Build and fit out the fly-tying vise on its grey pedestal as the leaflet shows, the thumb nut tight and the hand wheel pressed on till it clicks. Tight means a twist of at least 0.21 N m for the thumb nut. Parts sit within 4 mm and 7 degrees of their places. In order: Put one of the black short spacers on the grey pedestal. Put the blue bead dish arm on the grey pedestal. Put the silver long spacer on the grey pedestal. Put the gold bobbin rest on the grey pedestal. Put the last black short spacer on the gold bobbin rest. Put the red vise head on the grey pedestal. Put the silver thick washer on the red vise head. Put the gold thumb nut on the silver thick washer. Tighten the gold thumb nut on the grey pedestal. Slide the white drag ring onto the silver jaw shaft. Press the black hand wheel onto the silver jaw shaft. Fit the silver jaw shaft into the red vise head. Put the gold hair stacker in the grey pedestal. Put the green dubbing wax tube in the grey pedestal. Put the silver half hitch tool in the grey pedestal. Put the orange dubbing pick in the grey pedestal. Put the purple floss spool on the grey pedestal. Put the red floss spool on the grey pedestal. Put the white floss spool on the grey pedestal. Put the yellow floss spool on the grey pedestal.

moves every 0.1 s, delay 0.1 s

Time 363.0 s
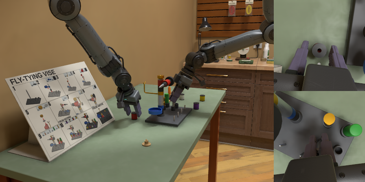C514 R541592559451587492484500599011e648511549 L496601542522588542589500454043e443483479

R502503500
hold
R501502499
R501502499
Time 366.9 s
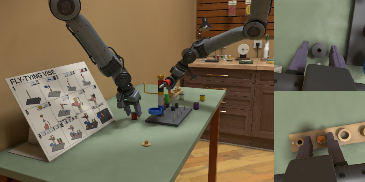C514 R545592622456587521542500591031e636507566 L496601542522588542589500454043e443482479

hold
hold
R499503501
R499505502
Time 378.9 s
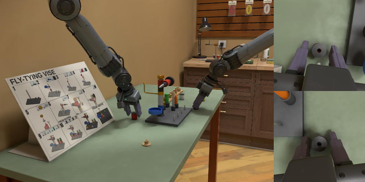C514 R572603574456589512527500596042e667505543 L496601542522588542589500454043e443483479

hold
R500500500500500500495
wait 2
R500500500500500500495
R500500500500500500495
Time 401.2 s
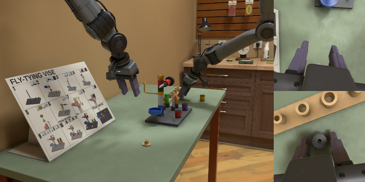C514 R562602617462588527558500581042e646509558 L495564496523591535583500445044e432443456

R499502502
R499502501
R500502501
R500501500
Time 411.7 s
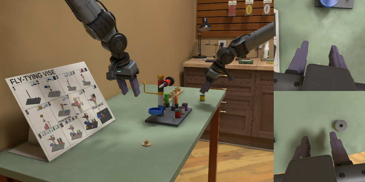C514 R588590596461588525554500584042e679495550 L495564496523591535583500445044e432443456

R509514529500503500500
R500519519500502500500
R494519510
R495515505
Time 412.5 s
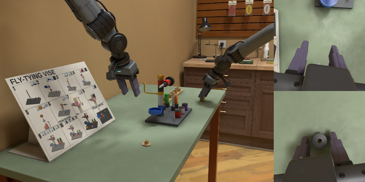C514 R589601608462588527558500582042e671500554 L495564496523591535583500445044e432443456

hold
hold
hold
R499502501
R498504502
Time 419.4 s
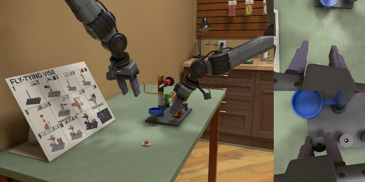C514 R538594522456588516535500594027e644515526 L495564496523591535583500445044e432443456

R500504501
R500504501
R501504500
R501505500
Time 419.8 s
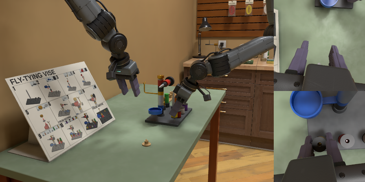C514 R538595522456588516535501594027e644515526 L495564496523591535583500445044e432443456

R501505499
R500505499
R500504499
R501503500
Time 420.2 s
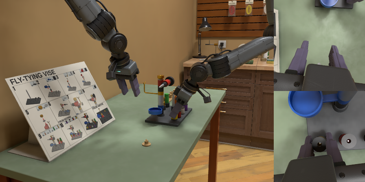C514 R538597522456588516535501594027e643515525 L495564496523591535583500445044e432443456

R501502500
R501503500
hold
R501502500
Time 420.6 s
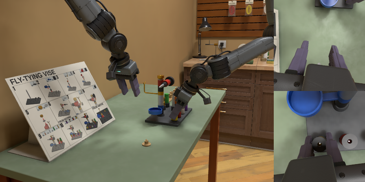C514 R538599522456588516535501594027e643516525 L495564496523591535583500445044e432443456

R501502500
R501502500
hold
R501501500
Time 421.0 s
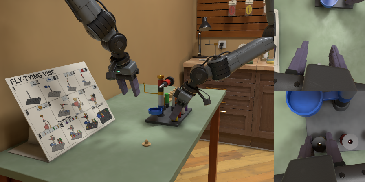C514 R538599522456588516535501594027e643516525 L495564496523591535583500445044e432443456

hold
hold
hold
R501500500500500500517
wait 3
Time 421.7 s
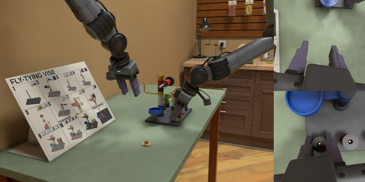C514 R538599522456588516535501594031e643516525 L495564496523591535583500445044e432443456

hold
hold
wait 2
R507494498
R516488495
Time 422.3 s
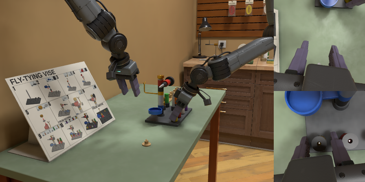C514 R538599522456588516535501594044e643516525 L495564496523591535583500445044e432443456

R525483492
R530478493e530491506
R532477500500499500500
R532479508501498501500
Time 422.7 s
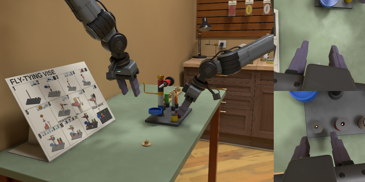C514 R548592519456588516535501594044e653513526 L495564495523591535583500445044e432443456

R531480512501497501500
R532480514501497501500
R531479515501498502500
R531478514500498502500
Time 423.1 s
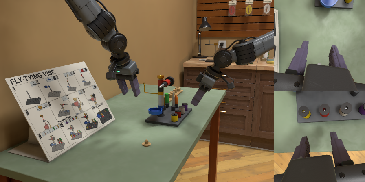C514 R562583524454588515531500595044e669506532 L495564496523591535583500445044e432443456

R532479514500497501500
R533481515501497501500e532470521
R533480516501498502500
R532479516501497502500
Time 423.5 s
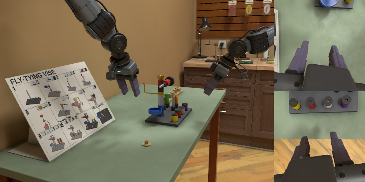C514 R577573531452587514528500596044e684494540 L495564496523591535583500445044e432443456

R529482513
R524486511500498501500
R518490508
R514493507
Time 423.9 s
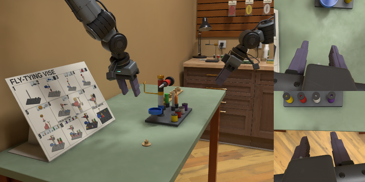C514 R589565537450585512524500597044e695478547 L495564496523591535583500445044e432443456

R507496503
R502499501500499500500
R500500500
hold
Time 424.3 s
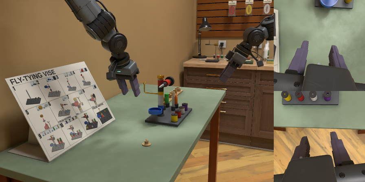C514 R593563539449585512523500597044e698473549 L495564496523591535583500445044e432443456

hold
hold
hold
hold
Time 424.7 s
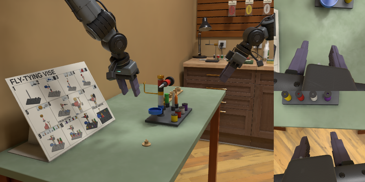C514 R593563539449585512523500597044e698473549 L495564496523591535583500445044e432443456

hold
hold
hold
hold
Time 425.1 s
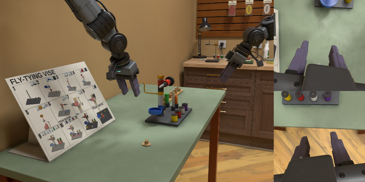C514 R593563539449585512523500597044e698473549 L495564496523591535583500445044e432443456

done
